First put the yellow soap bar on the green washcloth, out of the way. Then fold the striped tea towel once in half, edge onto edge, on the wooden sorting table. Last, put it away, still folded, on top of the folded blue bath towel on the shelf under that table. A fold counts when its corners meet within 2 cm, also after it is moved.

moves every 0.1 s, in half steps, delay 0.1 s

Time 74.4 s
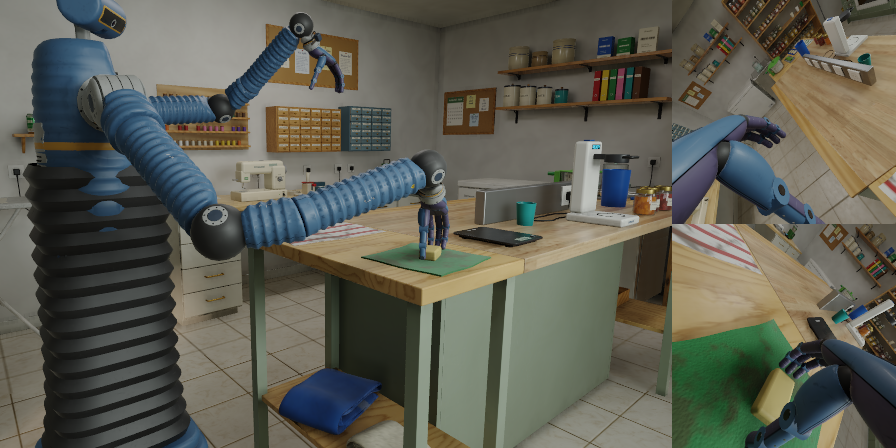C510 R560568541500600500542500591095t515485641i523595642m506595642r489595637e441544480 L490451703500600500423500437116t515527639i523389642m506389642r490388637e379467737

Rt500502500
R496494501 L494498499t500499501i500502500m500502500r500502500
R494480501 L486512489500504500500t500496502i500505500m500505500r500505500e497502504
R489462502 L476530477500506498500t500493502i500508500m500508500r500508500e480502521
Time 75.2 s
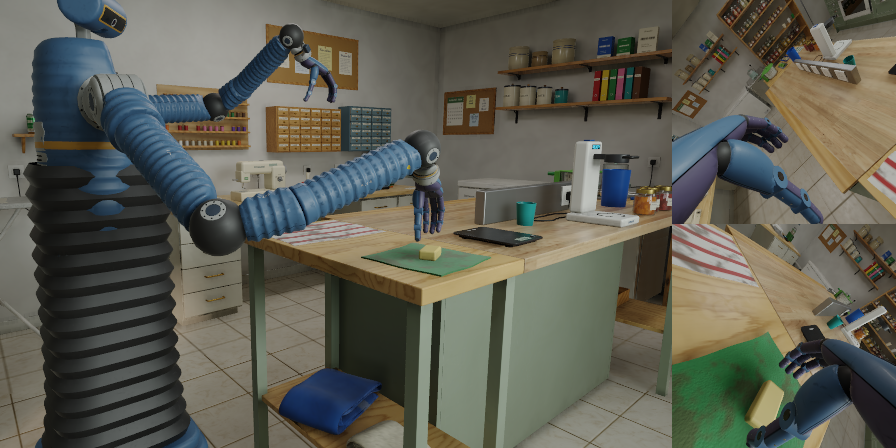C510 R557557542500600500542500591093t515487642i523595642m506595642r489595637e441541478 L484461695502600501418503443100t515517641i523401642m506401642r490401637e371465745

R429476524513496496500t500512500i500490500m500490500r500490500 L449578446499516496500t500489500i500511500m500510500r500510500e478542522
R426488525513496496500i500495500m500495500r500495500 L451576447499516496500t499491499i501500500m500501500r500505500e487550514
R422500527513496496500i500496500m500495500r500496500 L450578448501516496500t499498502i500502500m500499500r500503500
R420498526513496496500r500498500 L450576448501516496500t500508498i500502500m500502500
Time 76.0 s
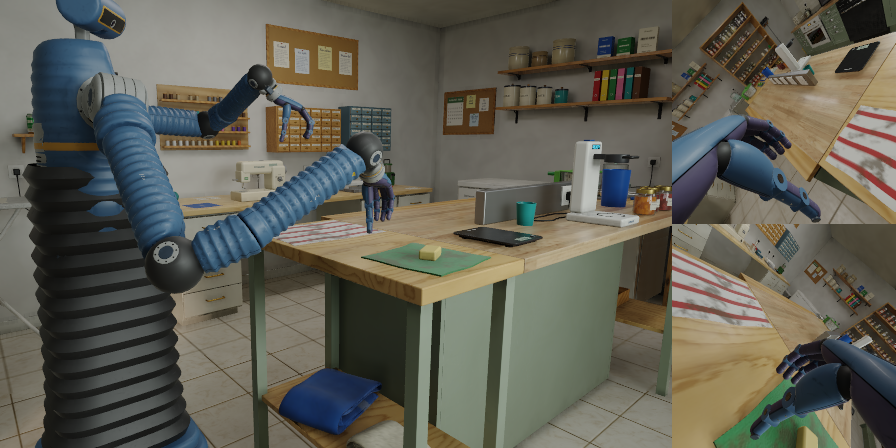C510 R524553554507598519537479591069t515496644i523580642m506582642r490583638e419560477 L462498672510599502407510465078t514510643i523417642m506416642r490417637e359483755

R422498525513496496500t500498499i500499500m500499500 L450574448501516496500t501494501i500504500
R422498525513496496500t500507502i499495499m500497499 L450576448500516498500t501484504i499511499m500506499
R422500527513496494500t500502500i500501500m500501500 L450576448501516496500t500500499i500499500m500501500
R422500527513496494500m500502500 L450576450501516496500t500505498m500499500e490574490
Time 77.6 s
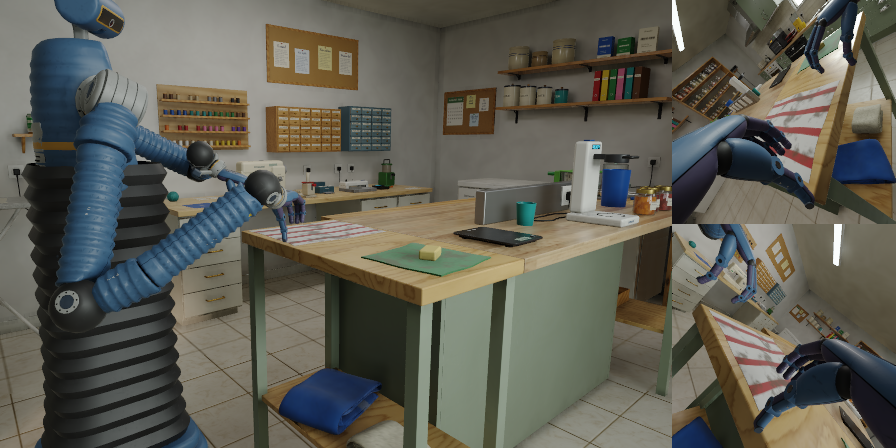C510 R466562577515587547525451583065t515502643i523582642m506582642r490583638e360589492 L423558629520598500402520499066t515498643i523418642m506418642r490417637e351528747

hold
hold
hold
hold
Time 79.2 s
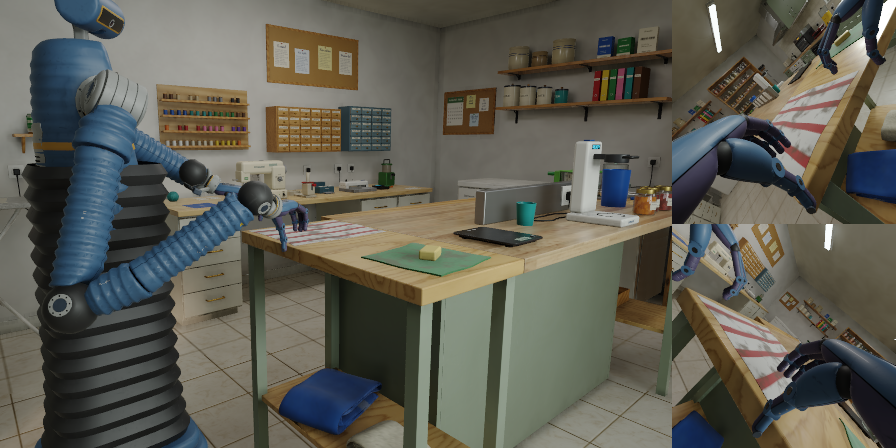C510 R468569579520587545537451579073t515498642i523585642m506586642r489587638e352592499 L426566630534594507408535484074t515503642i523414642m506414642r490413637e350539741

R502528511500514498500e473488483 L508540499504476478500e501544462
R501524506e483488483 L506534499504486487500
R499514504e492496497 L504526501
R500506502e496500501 L502514502500500498500
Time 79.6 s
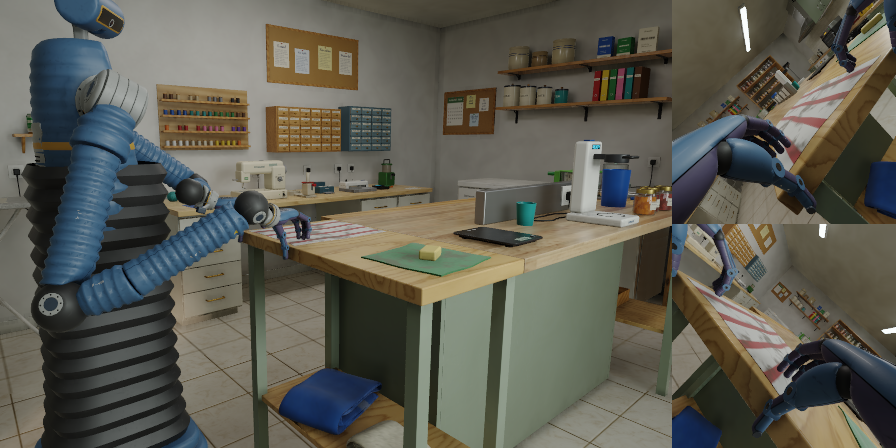C510 R469576581525587542545451575073t515497642i523586642m506586642r489587637e346591499 L429575630546587516417549472074t515503642i523414642m506414642r490413637e350547735

R498500502e498502500
hold
hold
hold
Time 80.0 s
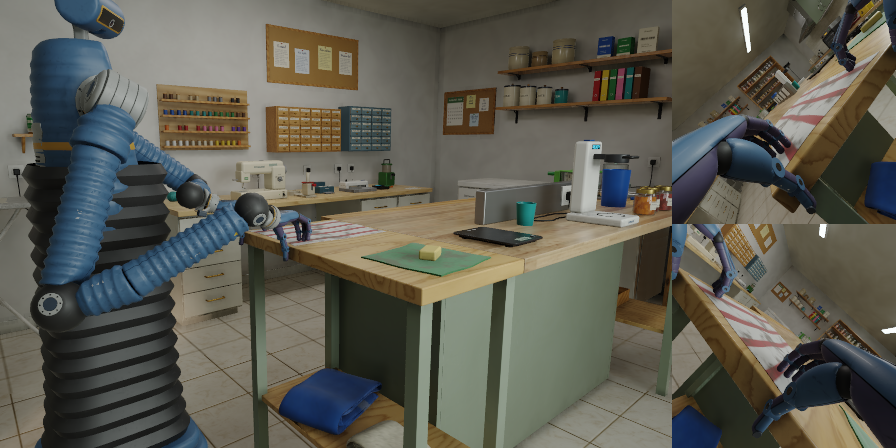C510 R469576581525587542545451575073t515497642i523586642m506586642r489587637e345591499 L430577631546587516418549472074t515503642i523414642m506414642r490413637e350548735

R498500500 L498500500
R498504500 L498504502
R498504502 L496506501
R498504502
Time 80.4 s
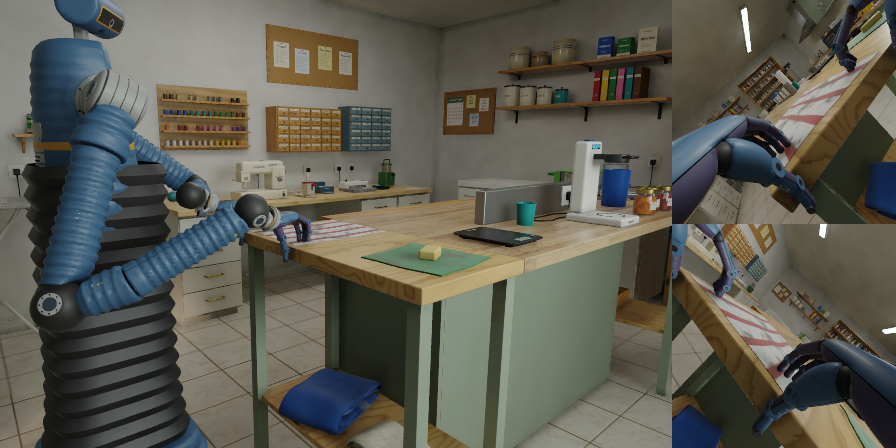C510 R469577581525587542544451575074t515497642i523586642m506586642r489587637e345591499 L430577631547587516418549472074t515503642i523414642m506413642r490413637e349548735

R498506502 L498504502
Rm500499501 L500506502i500502500m500502501
R498502502 L498504502i500503500m500503501
R500500500i500499501m500498501 L498504500
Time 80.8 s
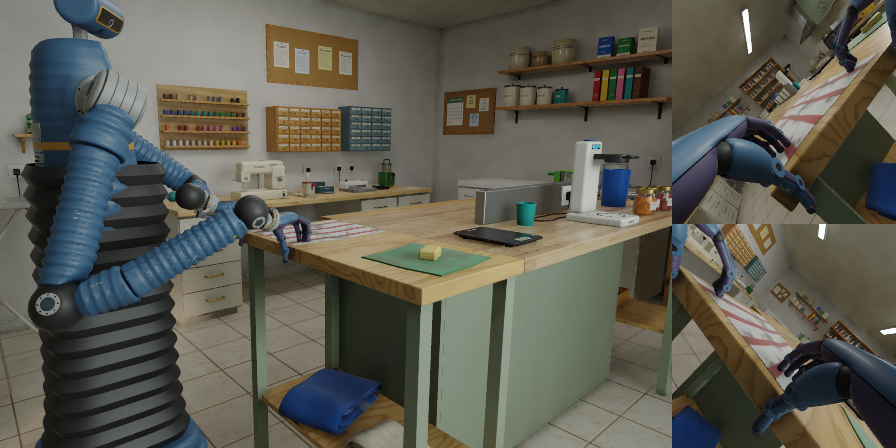C510 R469577581526587543544450574075t515497642i523587642m506587642r489587638e344591499 L429577631547587516418550472075t515503642i523413642m506412642r490413637e349548734

R503500494 L503502494
R508502487i500498501m500497501 L508502487i499503500m500504501
R514502478 L514504476
R518500469498502502500 L516502468i500503500
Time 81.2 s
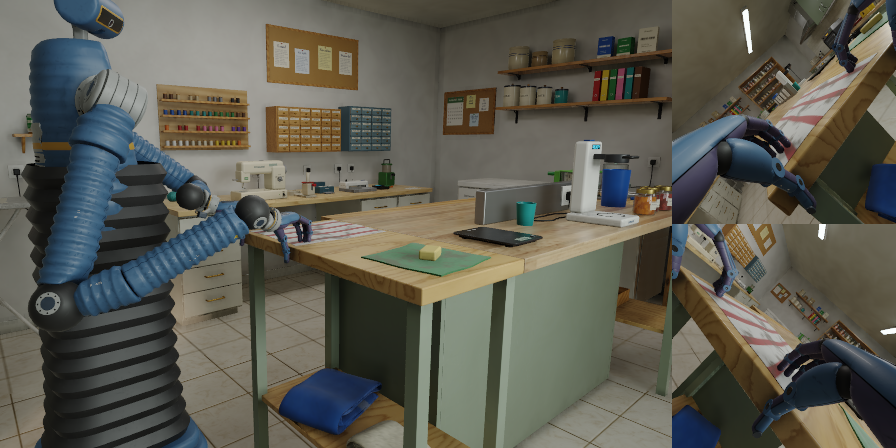C510 R470577580526587543544450575076t515497642i523588643m506588642r489587637e345591498 L430577630547587516418550472074t515503642i523414642m506413642r490413637e350549733

R519500463i499496500m500495500 L518502465
R519502463m500494500 L519502463
R519502463i499496499m500494499 L519502463m501504500
R519500463i499496499 L517502462
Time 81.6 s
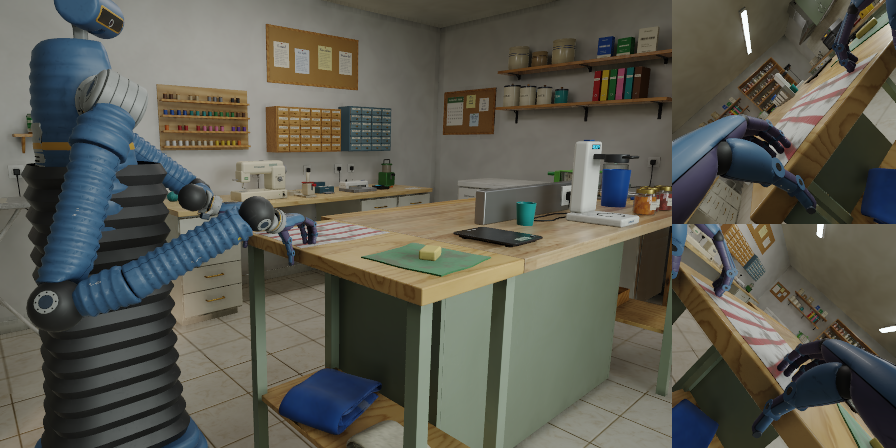C510 R474577572526587543544450574075t515497642i523587643m507588643r489587637e347589494 L435577622547587516418550471074t515503642i523415642m506413642r490413637e355552726

R517500462i499496499m499493499 L517502462
R515500462 L515502460
R515502460i500497500 L513500460i500501501
R516502458i500498500 L513500460
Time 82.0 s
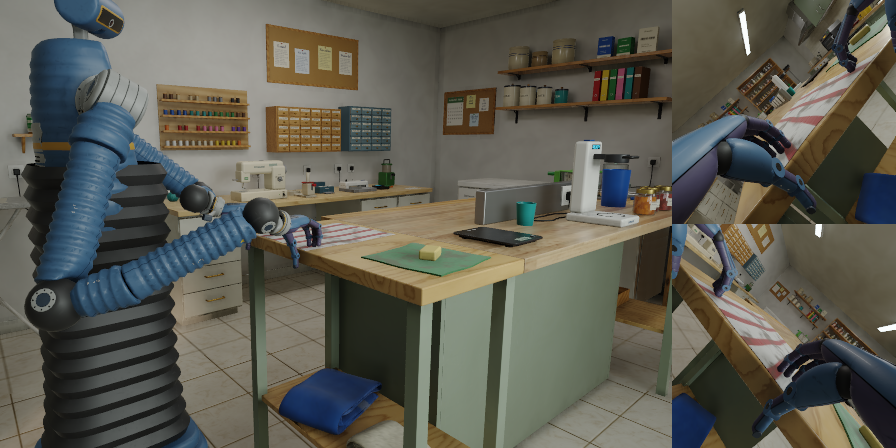C510 R478577564526587543544450574073t515497642i522585642m506587642r489587637e349587490 L439577613547587516418550471073t515503642i523415642m506414642r490413637e360554718

R513500460m499494500 L513502462
R513500460 L511502461i500501500
R511500461 L509502459
R509500461i500499501 L509500459
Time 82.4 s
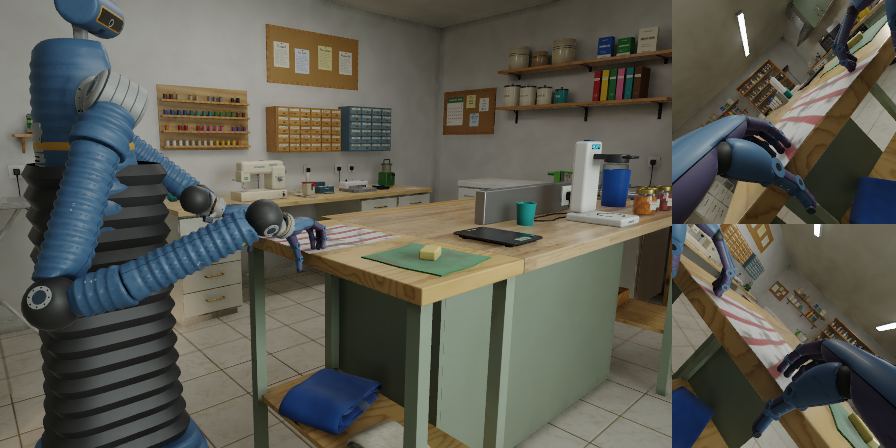C510 R481577556526587543544450574073t515497642i523585642m506586642r489587637e350585486 L441577605547587516418550472074t515503642i523414643m506414642r490413637e364556710

R509502461 L509500461
R507500461 L507500463i500501499
R505500460 L505500462
R505502462i501499500 L503500462
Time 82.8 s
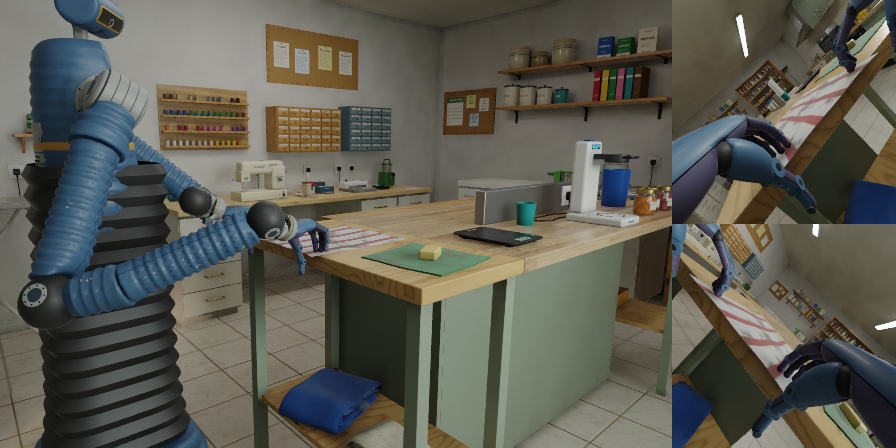C510 R483577548526587543544450574073t515497642i523585643m506586642r489587637e350583483 L444577597547587516418550472073t515503642i523415642m506414642r490413637e367558702

R501500470 L501500470m500503500
R500500480 L500500480i500499500
R500500490 L498500489
R499500496
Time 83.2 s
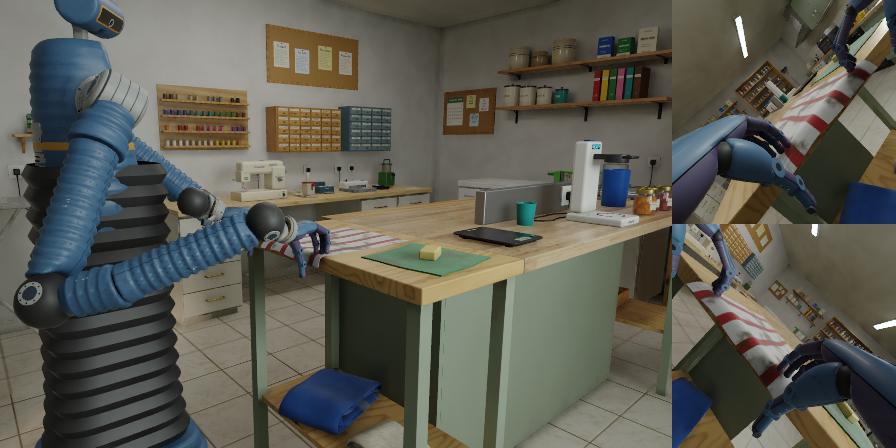C510 R484577542526587543544450574073t515497642i523585643m506586642r489587637e350581481 L444577591547587516418550472073t515503642i523415642m506414642r490413637e369560696

hold
Lm500502501
Ri500500499
hold
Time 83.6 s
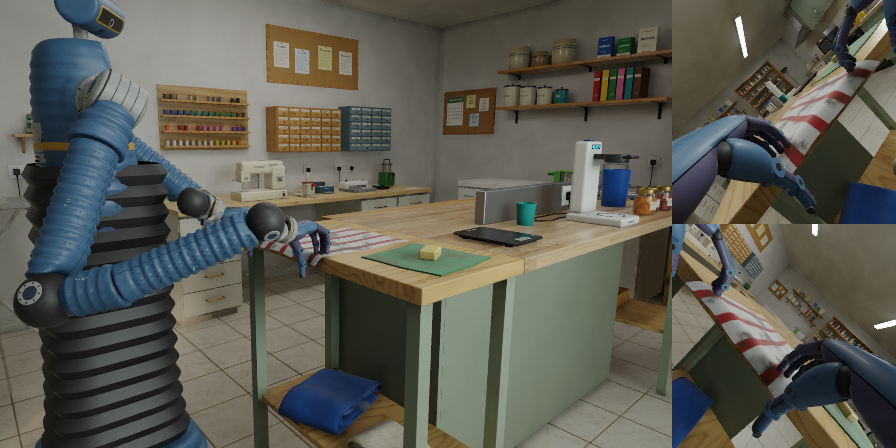C510 R484577542526587543545450574073t515497642i523585642m506586642r489587637e350581480 L444577591547587516418550472074t515503642i523414642m506414642r490413637e369560696

hold
Lm500503500
Ri500501501
hold
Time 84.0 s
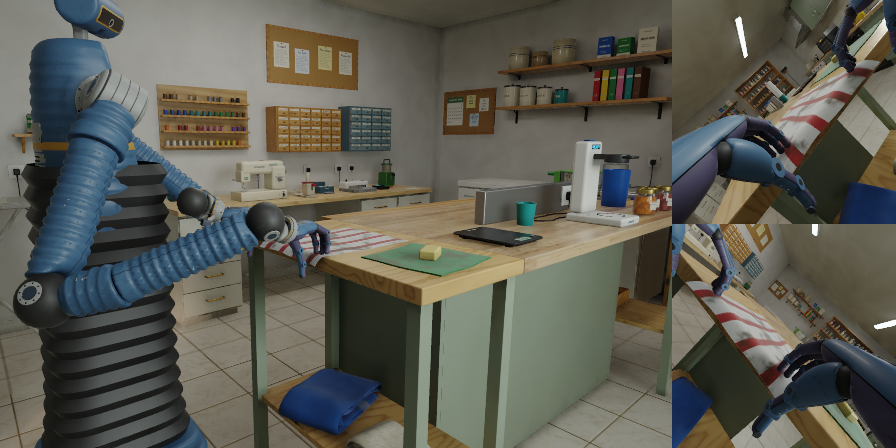C510 R484577542526587543545450575073t515497642i523585642m506586642r489587637e350581480 L444577591547587516418550472074t515503642i523414642m506414643r490413637e369560696

hold
R500496500513500494500t500501500i500499500m500498500r500497500 L500498500504500487500t500499500i500501500m500502499r500503500e484520489
R500494502527500486500t500506502i499496500r500494500 L502496500511500472500t500494501i500504500r500506500e464544483
R499494504532500481500t500501500i500499500m500499500r500499500 L500496502513500464500t500499500i500501500m500501499r500501500e451556481
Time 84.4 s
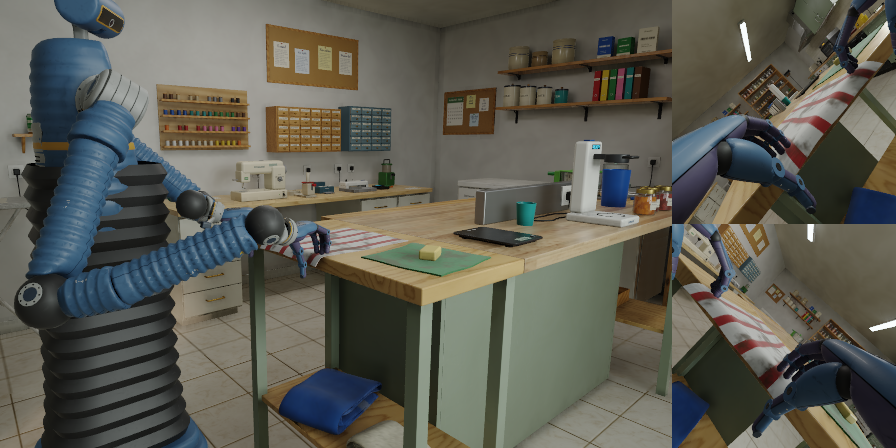C510 R484577542527585546544447573072t515498642i523586642m506583642r489586638e349582482 L445577591550585517420553472072t515503642i523414642m506416642r490414637e368561695

R497498506534500480500t500503500i500496500m500497500r500498500 L500500502513500462500t500497500i500504500m500504500r500502500e444558482
R499502506534500478500i500499500m500499500r500496500e475528559 L502504502513500462500t500496501i500502500m500501500r500504500e441556479
R499508506534502480500t500509502i500494499m500497499r500494500e479522549 L504508503513500462500t500490502i500506500m500502500e439554479
R501508504534502480500t500502500i500498500m500497500r500498500e490530567 L504510501513500460500t499498500i500502500m500502500r500501500e439552477
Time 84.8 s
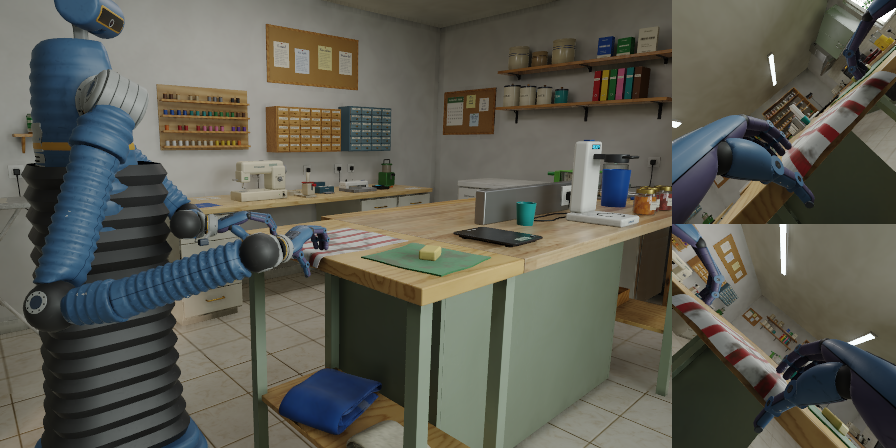C510 R485576544539564566532423555064t515503643i523582642m506582642r490580638e343590497 L447576592572564525439577479063t515496643i523419642m506418642r490420637e357573692

R501508504534500480500t500503500i500495500m500495500r500497500e500538589 L504510501513500460500t499498500i500504501m500504501r500503500e458534484
R501512506534500480500t500501500i500496501m500496501r500497500 L504512503513500462500i500504500m500504500r500503500e475518492
R503516509534500480500t500506501i500497500m500499500r500495500 L506514503513502462500t500497500i500505500m500505500r500505500e474520487
R503516509534500480500t500515502i499492498m500497499 L506516501513502462500i500504500m500505500e482516487
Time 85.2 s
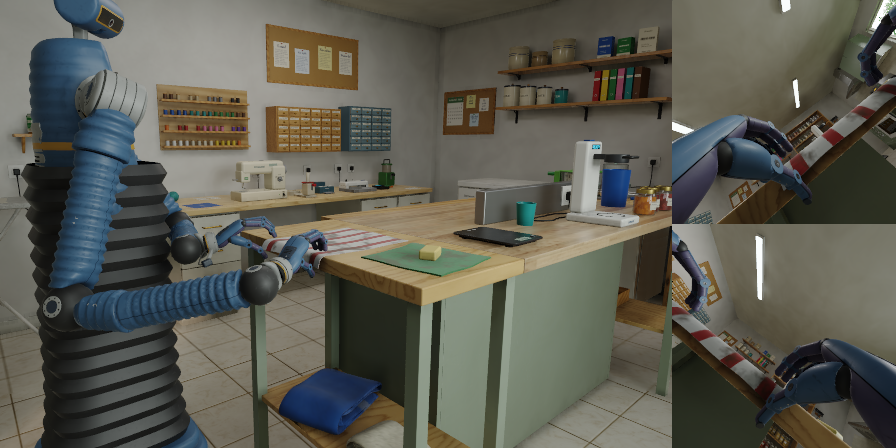C510 R486578546548538579520408533054t515507644i523576643m506576642r490576638e342597513 L449578593587539530463592487055t514493644i523424642m506422642r490423637e347580689

R501512506532500481500t500502500i500497500m500497500 L504514501513500464500t500495501i500503500m500501500r500505500e490512486
R499504504518500489500t500500499i500496500m500495500r500497500 L502504502508500477500t500499500i500501500m500501500r500501500e494506489
R498496502t500498499i501497501m500496501r500495500 L498498500t500496500i500503500m500503500r500504500
R496490499t500503500i500496500m500495500r500495500 L498490500t500496500i500505500m500505500r500504500
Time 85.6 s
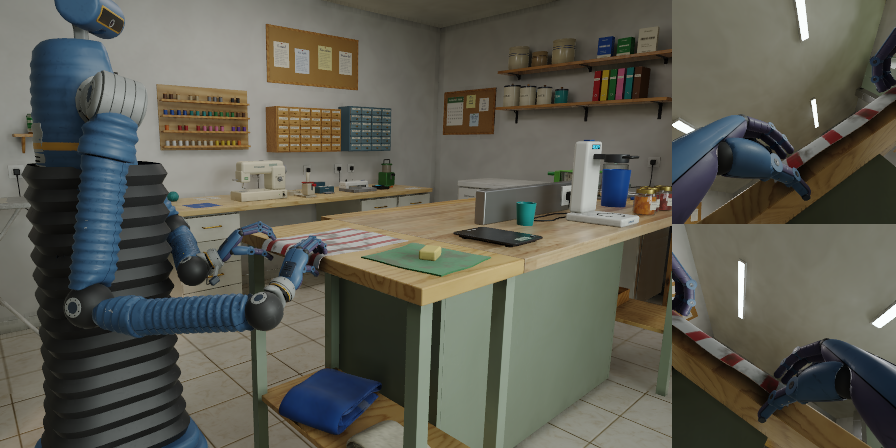C510 R487579547551518584510402515044t515512644i523571642m506572642r490572638e345602529 L450579593593518532483598494048t515489644i523427642m506426642r490427637e344583687

R496492499500500500500t500504501i500498500m500499500r500495500 L496492499t500495500i500505500m500505500r500505500
R498490500t500513501i499494498m500497499r500495500 L496492501t500495500i500505500m500505500r500505500
R498490500t500502500i500497500m500497500r500498500 L496492501t500495500i500505500m500505500r500505500
R496490499t500502499i500496500m500495500r500497500 L498490500t500496500i500505500m500505500r500504500
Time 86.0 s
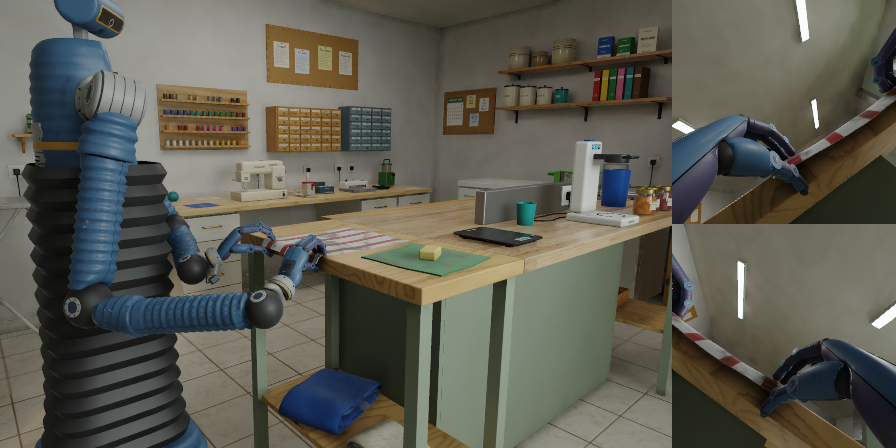C510 R487578547551518584510402515030t515522645i523565641m506569642r490566638e345602529 L450578593593518532483598494034t515483644i523434642m506432642r490434637e344583687

R496490499t500500499i500497501m500496500r500496500 L498490500t500496500i500505500m500505500r500504500
R496490499t500504500i500496500m500495500r500495500 L496490499t500496500i500504500m500505500r500504500
R498490500t500504500i500496500m500495500r500495500 L496492501t500495500i500504500m500505500r500505500
R498492500t499504500i500496500m500496500r500496500 L496492501t500496500i500504500m500505500
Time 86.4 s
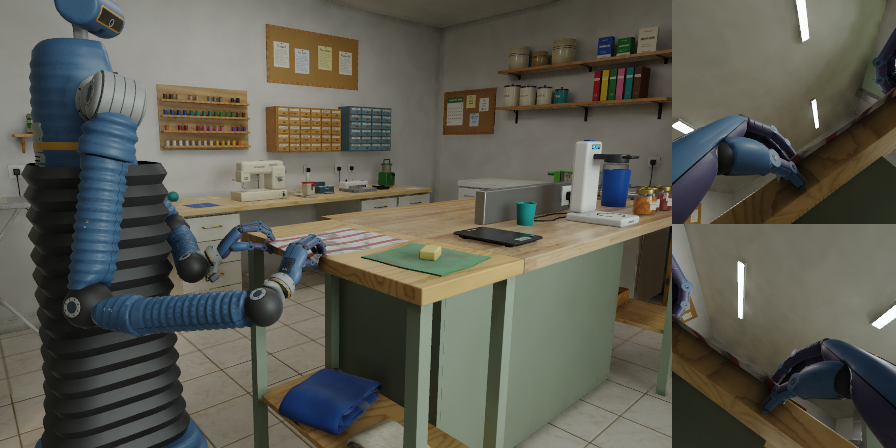C510 R487577547551518584510402515026t515522644i523562642m506564642r490562638e345601529 L450577593593518532483598494025t515478644i523439642m506438642r490438637e344583687

R498492500t500505499i500496500m500495500r500495500 L496492499t500492500i500504498m500502499r500505500
R496490499i500496500m500495500r500496500 L496492499t501481499i499510496m500504498r500505500
R496490497t500505500i500495500m500495500r500495499 L498490500t501471497i498515494m500507497r500505500
R496492499t499503500i500495500m500495500r500495499 L498490500t501475497i498514496m500508498r500504500
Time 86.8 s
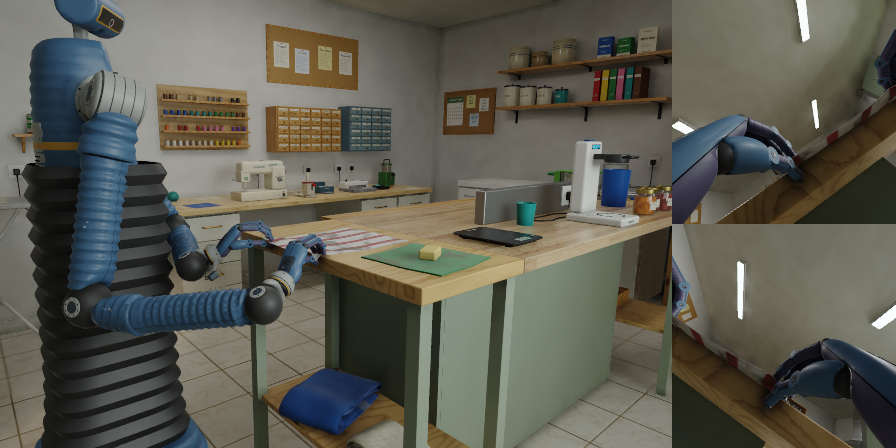C510 R487575547551518584510402515014t516529644i523558642m506557642r490556638e345601529 L450576593593518532483598494004t516464644i523446640m506443641r490445638e344583687

R498492500t499504500i500494500m500494500r500495500 L496492499t501478496i498514496m500509498r500506500
R498490500t500504500i500494500m500495500r500495500 L496492501t502478496
R498490500t500504500i500494500m500494500r500495500 L496492501t502477495i497515494m500509497r500506499
Rt500503499i500494499m500494499r500495500 Li497515494
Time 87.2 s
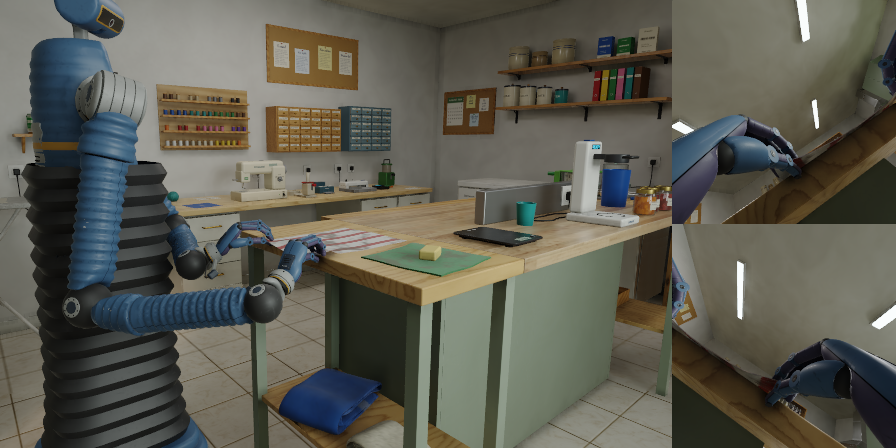C510 R487574547551518584510402515003t515533644i523550643m506551643r490550637e345601528 L450574593593518532483598494000t515462644i523448642m506446642r490449639e344583687

Rt500503499i500493499m500494499r500495500 Lm499509497
Ri500493499m500494499r500495500 L498496500t502475496i497516494m499509497r500505499
Rt500499500i499498499m500494499r500496500 Lt502474495
Rt500507500i498494497m500497498 Li497516493m500509496
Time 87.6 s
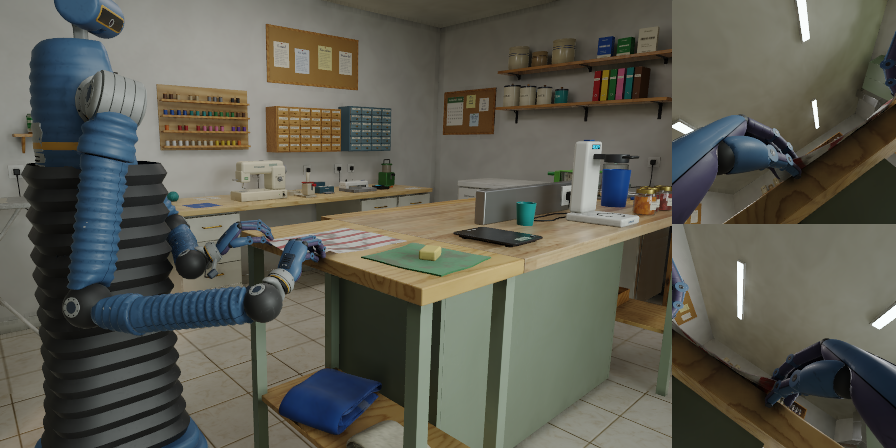C510 R487574547551518584510402515001t515531644i525547644m506547643r490544638e345601528 L449574592593518532483598494000t515462644i522448642m506448642r489451639e344583687

Rt501519498i496489494m500495496 Lm500509496r500506497
Rt502530496i495484492m500492495r500496498 Li498517493
R496498501t503531495i495484492m499490494 Lt502474495m500509496
hold
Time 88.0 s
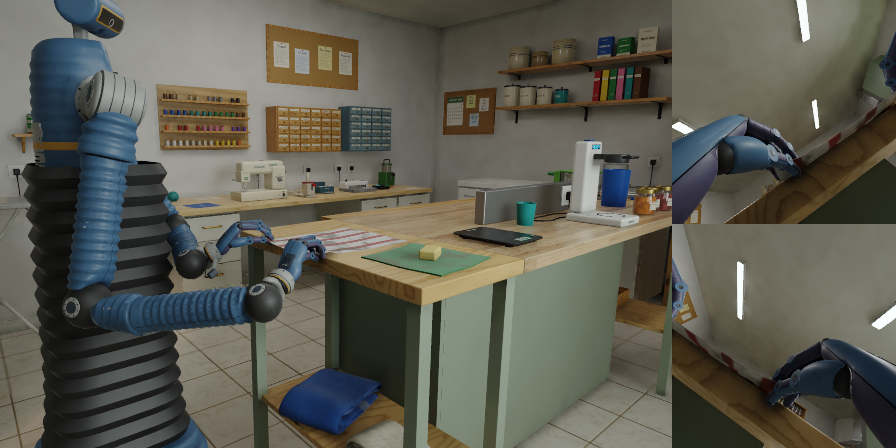C510 R487574547551518584510402515000t514533644i522546642m507548643r489542638e345601528 L449574592593518532483598494000t516463644i524449643m506448643r489452638e344583687

Rt503529495i498484492r501496498 Lt501473495m500509496
hold
Li495516492m499510495
Rt502529495i495485493
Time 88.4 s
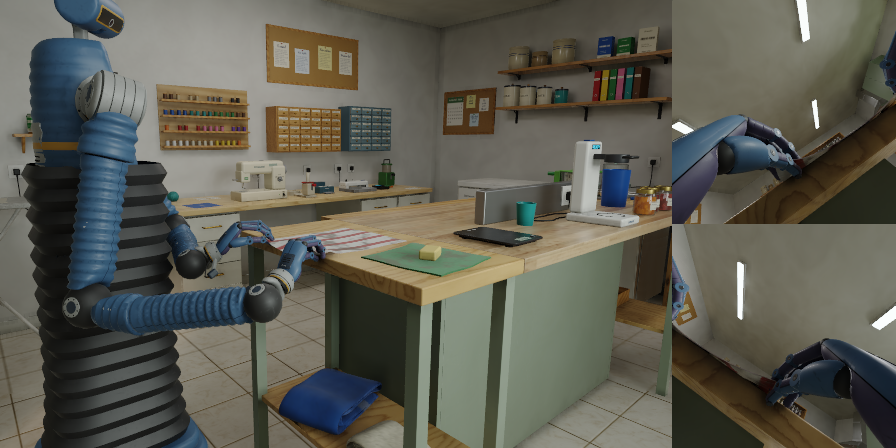C510 R487574547551518584509402515000t515534644i525545642m505549644r489543638e345601528 L450574592593518532483598494000t516463644i525450643m506449643r489452638e344583687

Ri494486493
Rt502530495m500488494 Li496517492r501505498
hold
Ri495485492
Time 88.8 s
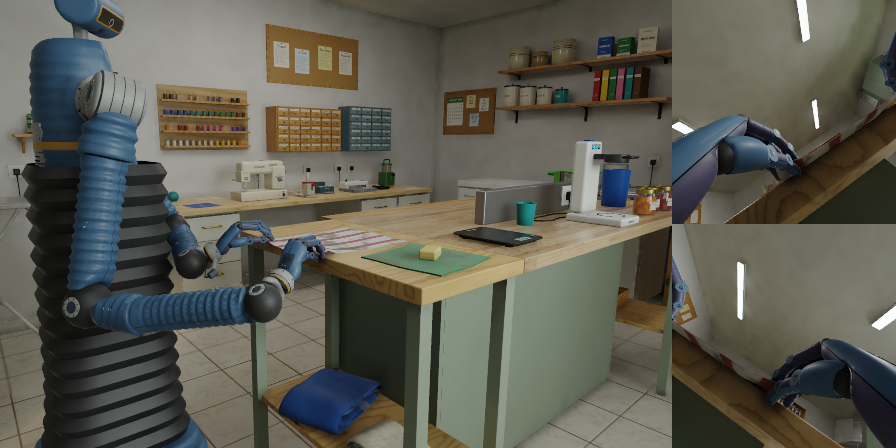C510 R487574547551518584509402515000t514534644i523545642m505549644r490542638e345601528 L449574592593518532483598494000t515463644i523450643m505449643r489453638e344583687

hold
hold
R509476508497498506500 L507476507498506502500
R520452516492498513500 L518452515495514505500e518478538
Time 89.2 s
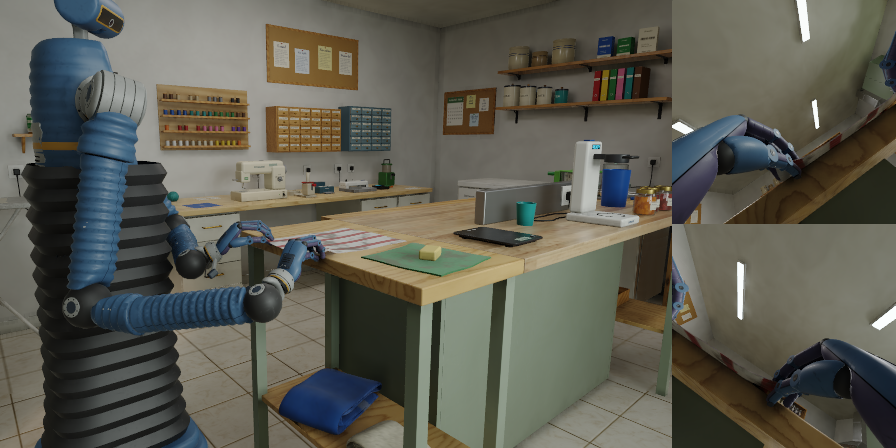C510 R487574547551518584509402515000t513534644i522545642m505549644r490542638e345601528 L449574592593518532483598494000t515463644i523450643m505449643r489453638e344583687

R523418518485498518500 L525422521491522506500e524462557
R527392521482498521500 L524400523490528508500t502476496i497515493m500508496e527454566
R516382511482500521500t503527496i497486493m500489494 L516384515490526508500t501485498i498511496m500506497r500502499e528454558
R504380501484500520500t504530495i497484492 L504384503491522506500t501489498i498509496m500505497e529460540
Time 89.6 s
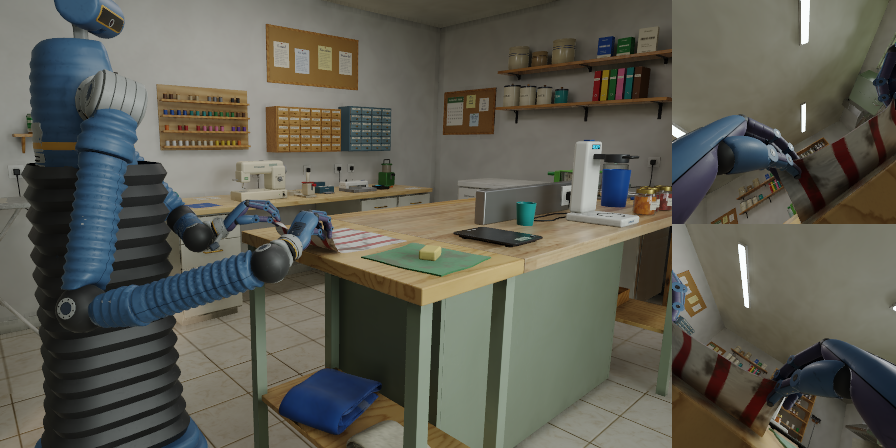C510 R492557550545535582523406527000t513534644i522545643m505549644r490539636e350598514 L455557596596526514475597492000t515463644i524450643m506449643r490454638e348576698

R491380492487500516500m500488494 L492384490493516503500e533466518
R484382485490500512500 L484384485496510501500e536472504
R479384482492500511500i492486493 L479388482498506502500t501487498i498509496m500506497e538476491
R475386481492498511500i492487493 L475390481498506500500e540476483
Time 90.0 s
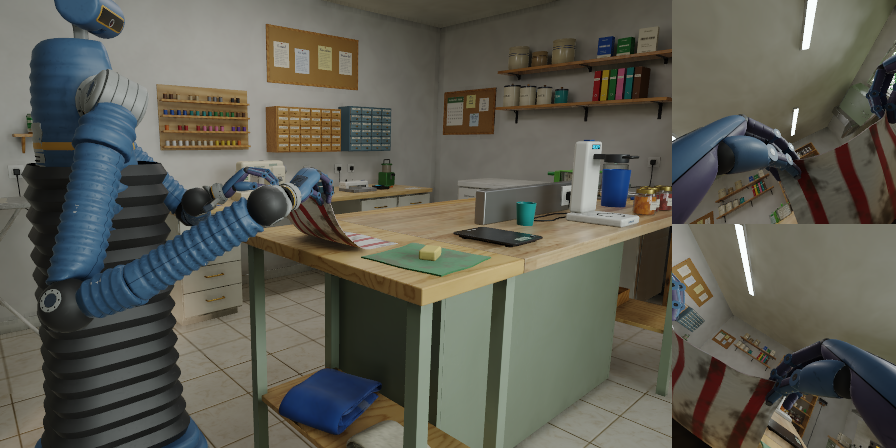C510 R491537548541546579533412535000t515533644i527543642m506550645r490539636e356587489 L454536593596529504472595490000t515463643i524450643m506449643r489454637e355568704

R471388479492498511500i493485492 L471390479498506500500e542476479
R470390476492500511500 L468390476498506502500e546476470
R468390474492500511500 L468390476498504502500e549474464
R470392476492500509500 L468394476498504500500e550472460
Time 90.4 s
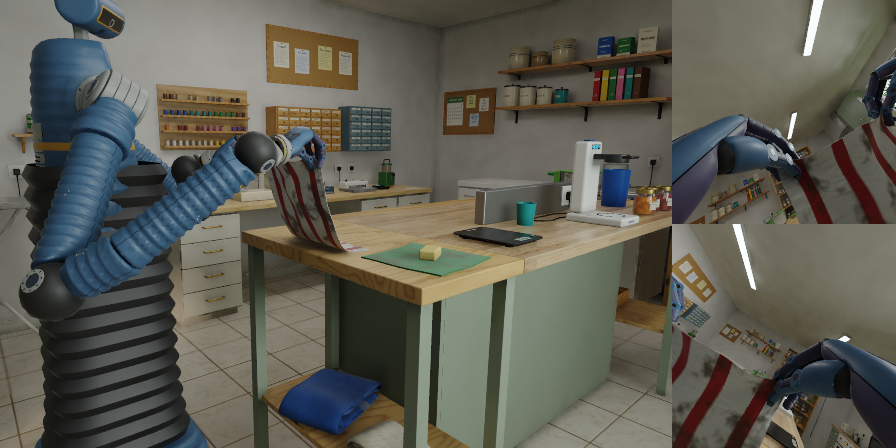C510 R485511543535556575541419541000t514534644i522545643m506549644r490539636e362572468 L448511588595530498470595490000t515463643i524450643m506449643r489454637e363563700

R475412481495500507500 L473414479498504500500e543474465
R480436486497500506500 L480438486e532480471
R487462494 L487466494
L494486499
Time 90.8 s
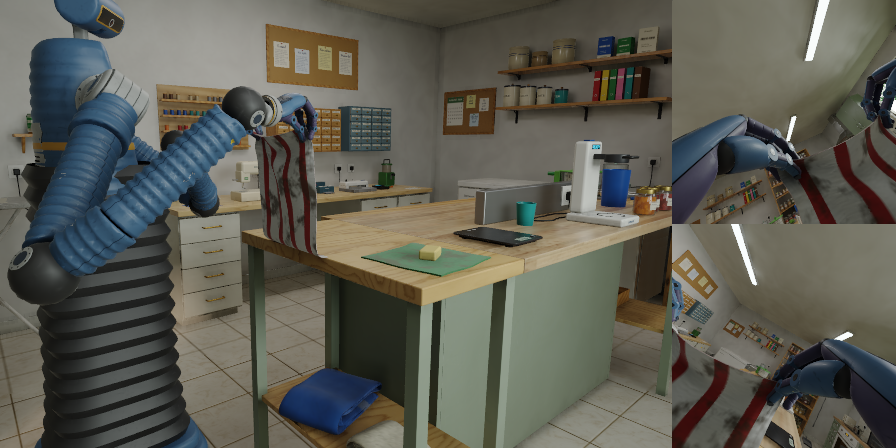C510 R480495539532560573545422544000t514534644i522545643m506549644r490539636e367559456 L444495584595531496469594490000t515463643i524450643m506449643r489454637e372558694

R498496502500498500500
R498498502
hold
hold
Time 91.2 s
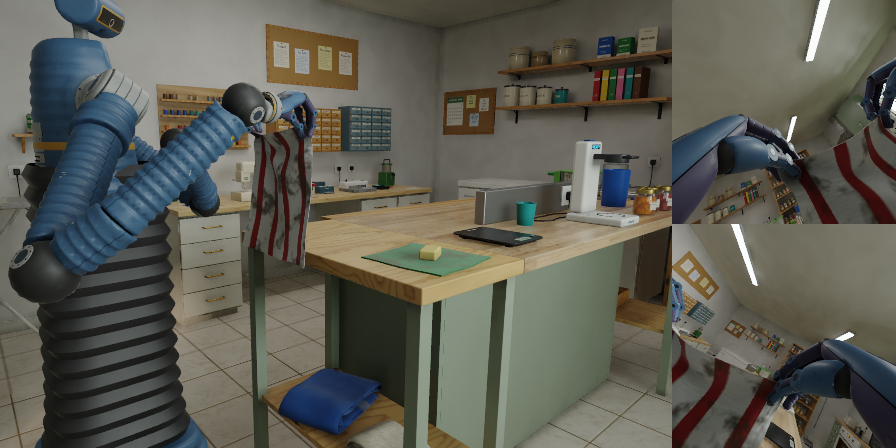C510 R480495539531561573545423545000t514534644i522546643m506549644r490539636e368558455 L444494584595531496469595490000t515463643i524450643m506449643r489454637e372558693

hold
hold
hold
hold
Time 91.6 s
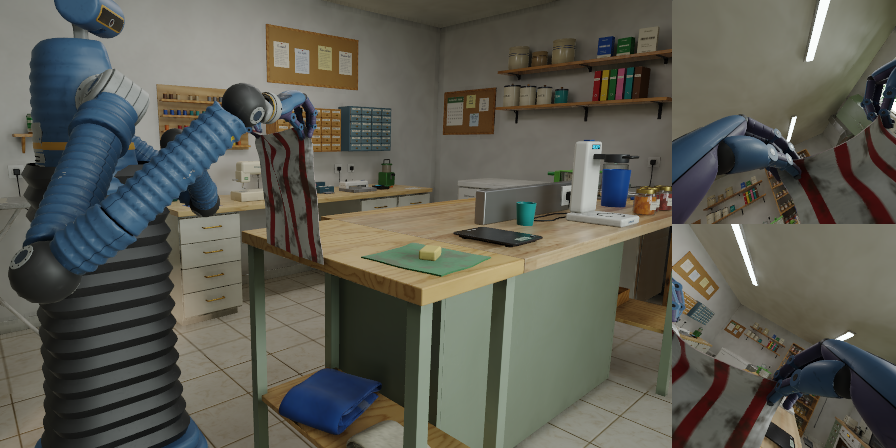C510 R480495539532560573545423545000t514534644i522545643m506549644r490539636e368558455 L444494583595531496469595490000t515463643i524450643m506449643r489454637e372558693

hold
hold
hold
R500496502 L498498502500500502500
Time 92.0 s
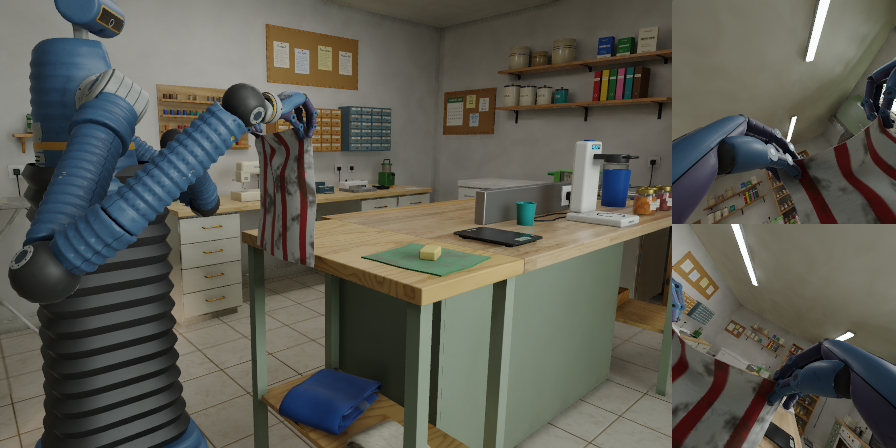C510 R480495539532560573545423545000t514534644i522545643m506549644r490539636e368558455 L444494583595531496469595490000t515463643i524450643m506449643r489454637e372558693

R510496512498502502500 L510496512497498508500e517478505
R524496525495502505500 L526494523494494513500e534454514
R544496540493502507500 L546494537490488521500e546434518
R558496551490502508500 L560494549487484526500e549422519
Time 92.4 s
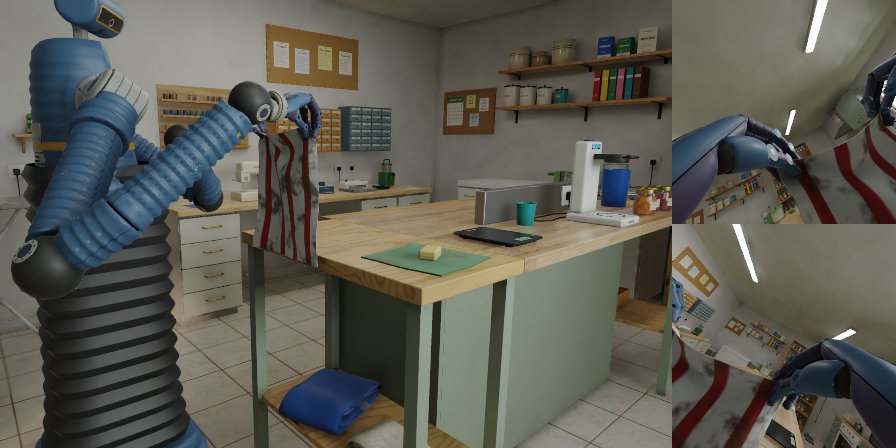C510 R483495541531562572547424546000t514534643i522546643m506549644r490539636e371555453 L447494586593535497465593487000t515463643i524450643m506449643r489454637e375553695

R565496556488502508500 L565494554487482530500t501484498i497511496m500507497e549416521
R563496558490502508500 L565494554486480532500t501481498i496512495m500508497r500502499e546416518
R561496556490504508500m499487493 L564494554486480532500t501478497i496514494m500509496r500503499e542414516
R561498556490504508500i496483491 L562494554487482530500t502475496i496515493e535416518
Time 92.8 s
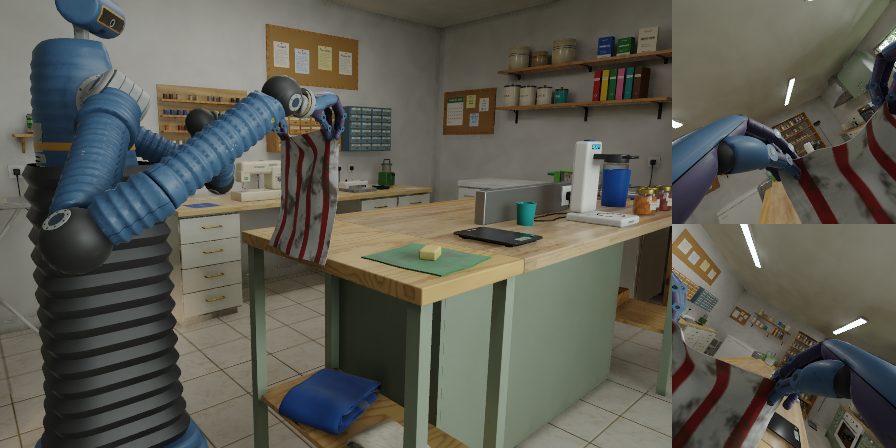C510 R498496553526570566553432551000t514534643i522546643m506550644r490539636e388541447 L462495598582557505447579471000t515463643i523451643m506449643r489455637e385536701

R561508556490504508500 L562504552487484528500t503473495i496516492m499510495r501503499e527424521
R559518555488502510500 L562514552487486528500t503471494i496517492r501503498e520426524
R558530551488502510500 L560528551488490524500e511422539
R556540549490502510500t505529495 L556540549489496518500e503418551
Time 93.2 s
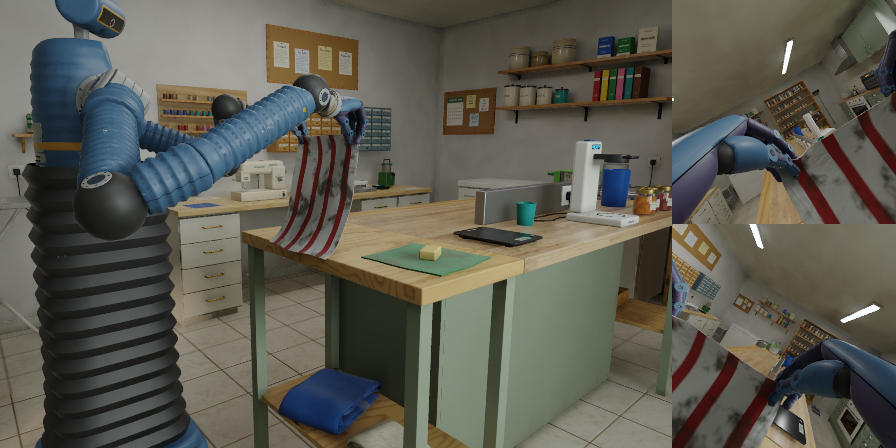C510 R512499565522577560558441555000t512535643i518546643m506549644r490539636e405526444 L476499609568573507436563457000t514462643i523451643m505450643r490456637e390520707

R553548546492500511500 L552550548487500516500m500510495r500501499e496416554
R549552543490500510500 L550554548487502516500e496416546
R548554541490502510500 L551556546487500516500e495424538
R546558541490502510500 L547560543487500514500e494468521
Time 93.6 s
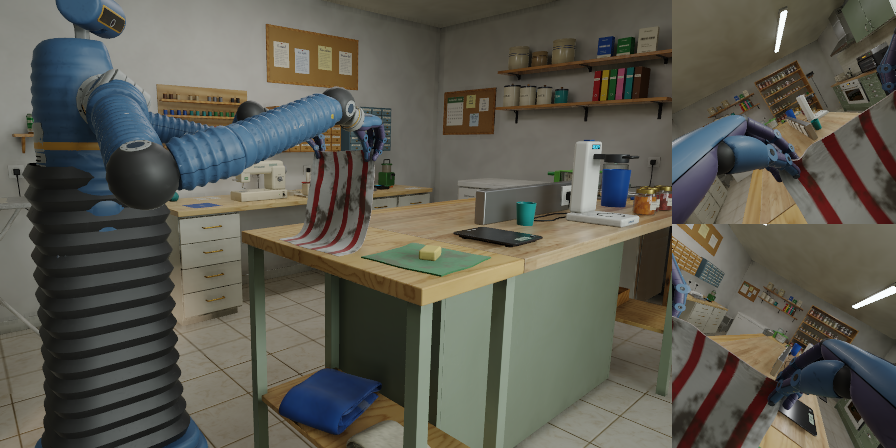C510 R524511574515583554563450559000t512535643i518547643m506550644r490539636e419513446 L487511619558581500429551451000t514461643i524451643m505450643r490456636e389502719

R537562533492500509500 L537564533490500512500e490516510
R524566523493500507500 L523572520492502509500e492542497
R507568507 L503572505e493544493
R489568494498500502500 L485570491498500502500t503475495i496516492r500501500e496544489
